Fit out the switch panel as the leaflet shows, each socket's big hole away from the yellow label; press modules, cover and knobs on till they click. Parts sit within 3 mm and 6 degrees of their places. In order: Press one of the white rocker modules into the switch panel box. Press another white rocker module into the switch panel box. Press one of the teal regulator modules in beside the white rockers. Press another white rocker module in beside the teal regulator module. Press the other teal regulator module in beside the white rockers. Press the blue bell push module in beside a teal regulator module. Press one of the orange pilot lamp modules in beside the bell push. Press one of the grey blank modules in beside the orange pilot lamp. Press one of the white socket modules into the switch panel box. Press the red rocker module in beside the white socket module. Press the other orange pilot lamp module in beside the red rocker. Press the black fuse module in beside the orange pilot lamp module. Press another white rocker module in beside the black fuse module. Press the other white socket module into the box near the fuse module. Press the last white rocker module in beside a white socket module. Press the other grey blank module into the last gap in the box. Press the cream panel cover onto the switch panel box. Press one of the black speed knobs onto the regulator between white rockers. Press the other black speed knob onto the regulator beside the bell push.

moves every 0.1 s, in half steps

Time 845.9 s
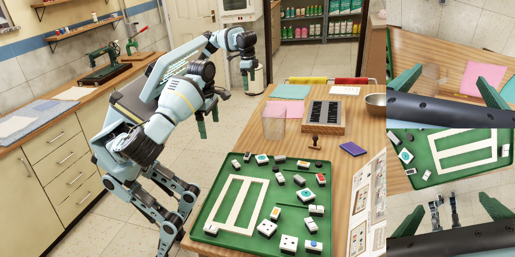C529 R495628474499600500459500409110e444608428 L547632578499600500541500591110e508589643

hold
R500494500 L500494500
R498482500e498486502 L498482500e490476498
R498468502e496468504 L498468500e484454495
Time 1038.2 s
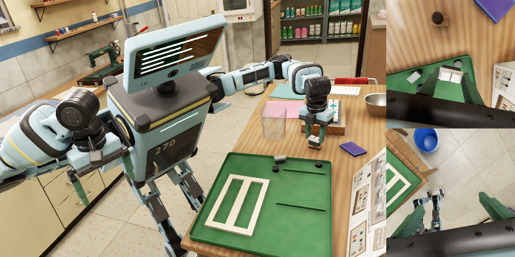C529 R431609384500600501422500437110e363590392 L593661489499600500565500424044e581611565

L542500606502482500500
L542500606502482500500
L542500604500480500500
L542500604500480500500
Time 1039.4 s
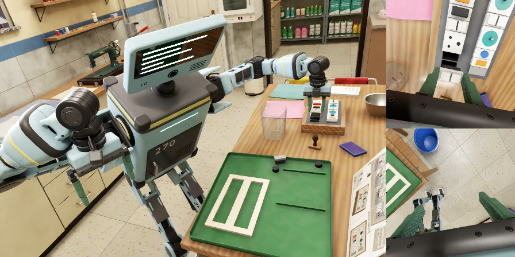C529 R431609384500600501422500437110e363590392 L617666552498600499590501456044e559620600

L511514526502494498500
L505508514
L502504506500498500500
hold
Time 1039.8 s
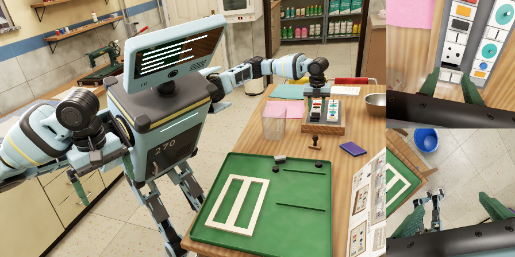C529 R431609384500600501422500437110e363590392 L619669556498600499591501459044e558620601

hold
hold
L498510500502500498500
L496520502504500498500
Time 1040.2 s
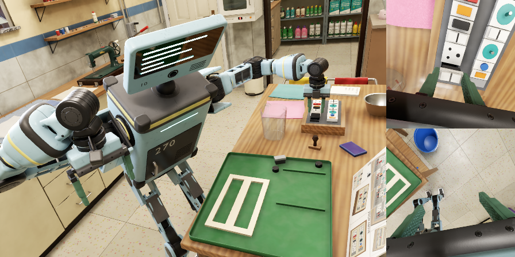C529 R431609384500600501422500437110e363590392 L619670556499600500591501459044e558620601

L496520502
L498514500
L500514500
L500516500
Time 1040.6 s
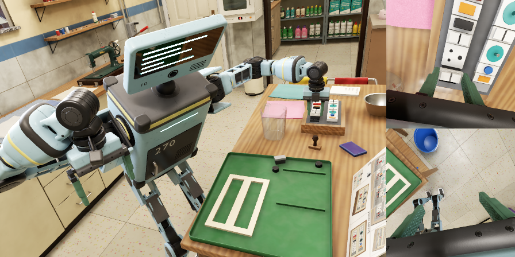C529 R431609384500600501422500437110e363590392 L618674556499600501591501459044e557620602

L500520500
L500524500
L500526500
L500524500
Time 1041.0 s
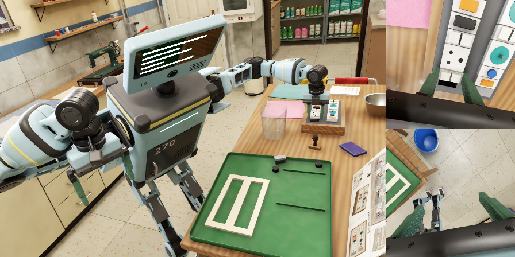C529 R431609384500600501422500437110e363590392 L618677556499600501591501459044e557620602

L500524500
L500520500
L500510500
L500500502
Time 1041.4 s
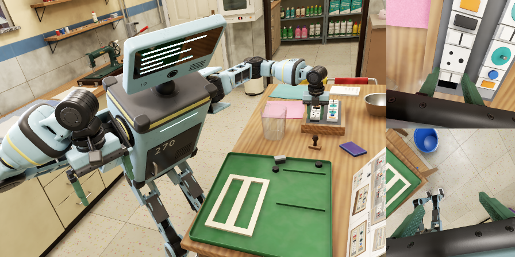C529 R431609384500600501422500437110e363590392 L618678556500600501591501459044e557620602

L500498500
hold
L500498500
hold
L500498500500500500514
hold
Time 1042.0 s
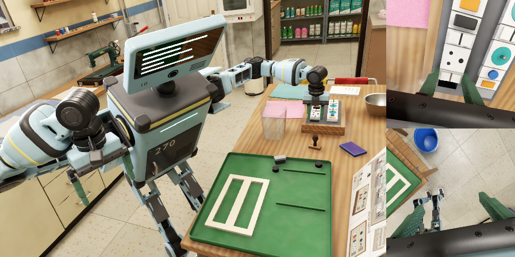C529 R431609384500600501422500437110e363590392 L618678556499600501591501459044e557620602

hold
hold
L500496500
L500478500
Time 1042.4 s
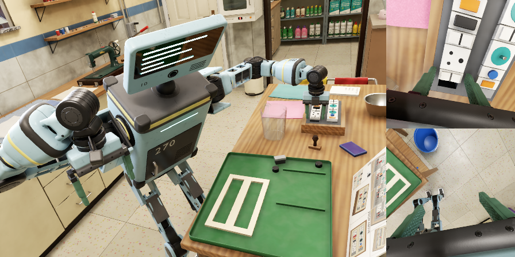C529 R431609384500600501422500437110e363590392 L618678556499600501591501459058e557620602

L496460496e500508498
L479452475500494500500
L462456452500488500500
L449470434500486500500
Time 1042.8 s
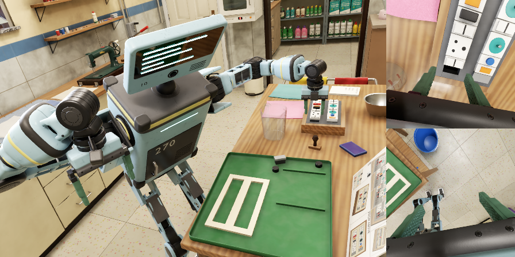C529 R431609384500600501422500437110e363590392 L614668551500600501593501463058e557620602

L441486424500484500500
L437496419498484500500
L435500419498486502500
L435500421498486502500
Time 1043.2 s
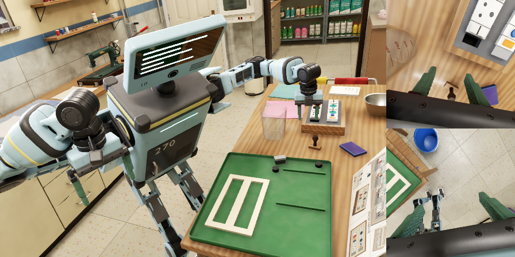C529 R431609384499600501422500437110e363590392 L601667534500600501596500474058e560619599

L433500421498484500500
L431500423498484500500
L429500425498486502500
L427502427498486502500
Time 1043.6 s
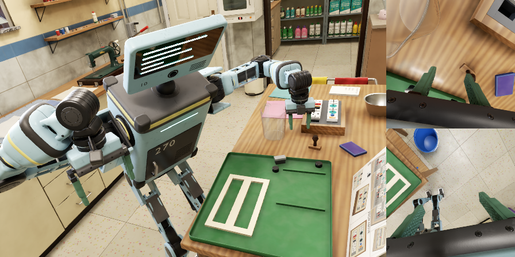C529 R431609384499600501422500437110e363590392 L587667518500600500599500485058e567617592

L427502429498484502500
L427508433500484500500
Re500500500 L427516435500486500500e537486437
L434524441498486502500
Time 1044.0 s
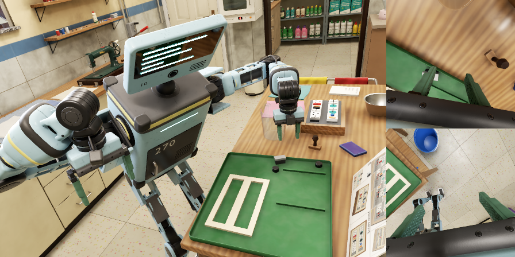C529 R431609384500600501422500437110e363590392 L571669503501600501600499496058e575614579

L446526450498488502500
L457528464500492502500
L469522475498494500500
L481514483498496500500
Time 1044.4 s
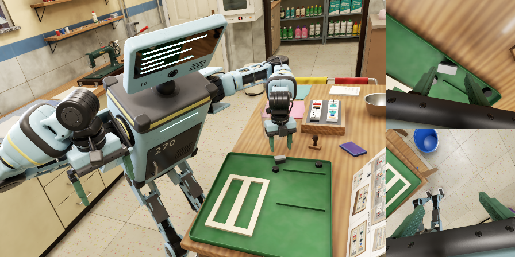C529 R431609384499600501422500437110e363590392 L561674494501600500600499503058e580614569

L488508490
L496502496500498500500
hold
L500500500
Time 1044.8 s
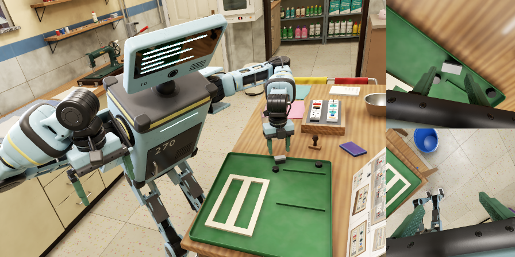C529 R431609384500600501422500437110e363590392 L560675493501600500600499505058e580614567

hold
L500504500
L504516500
L506530500502500502500
L504536500
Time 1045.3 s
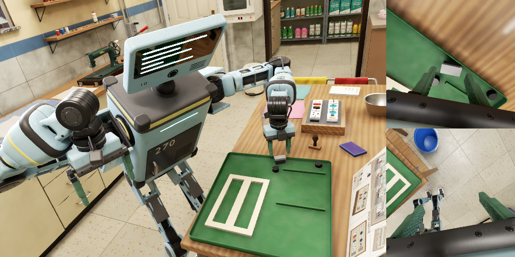C529 R431609384500600501422500437110e363590392 L560678493500600501600500505058e580615567

L500532500
L498522500
L500512500
hold
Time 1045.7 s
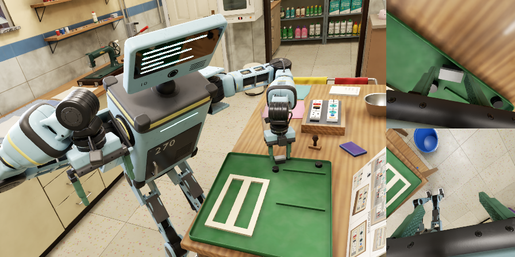C529 R431609384500600501422500437110e363590392 L561683493500600501600500505058e581616566

hold
L500500500500502500460
L500500500500502500460
L500500500500500500460
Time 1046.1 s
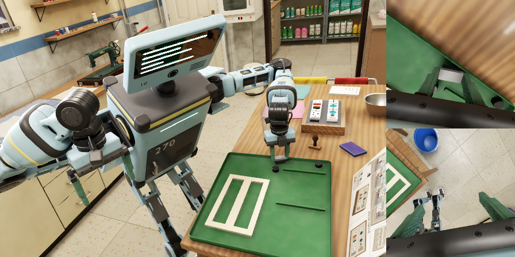C529 R431609384500600501422500437110e363590392 L561683493500600501600500504045e581616566

L500500500500500500490
L500500500500500500490
L500500500500500500490
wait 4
L500478500
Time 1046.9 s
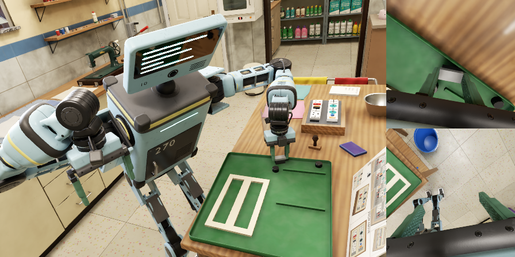C529 R431609384500600501422500437110e363590392 L561683493500600501600500504044e581616566

L502454502
L506430504500502500500e496476512
L512420510500508500500
L531426531500512500500
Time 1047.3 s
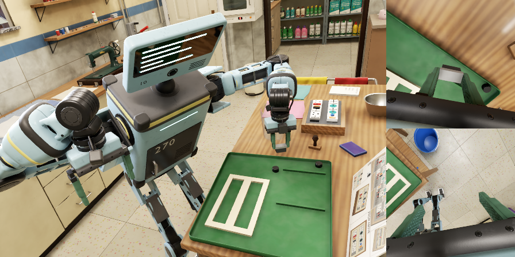C529 R431609384500600501422500437110e363589392 L562668495500600500600500500044e580612569

L552444554500514500500
L565466567500516500500
L569484573502516500500
L573494575502514500500e459522564
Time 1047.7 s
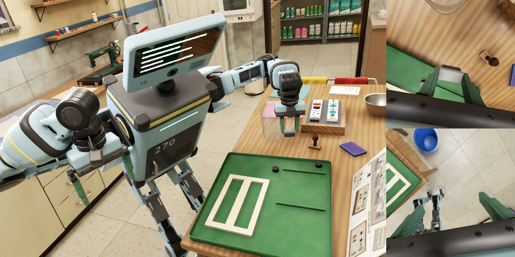C529 R431609384500600501422500437110e363589392 L576661510499600500599501488044e572614584

L573498575500514498500e458524558
L573500575500516498500e460520550
L573500575500516498500e464514539
L573500575500516500500e469512533
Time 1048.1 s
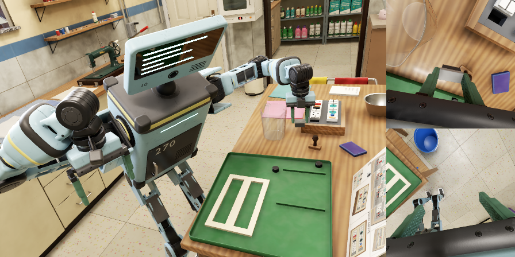C529 R431609384500600501422500437110e363590392 L592661526499600499597501477044e564618595

L573500575502516500500e475510525
L573506575502516500500e481510517
L571512571500516498500e485508513
L563518565500514498500e488506512
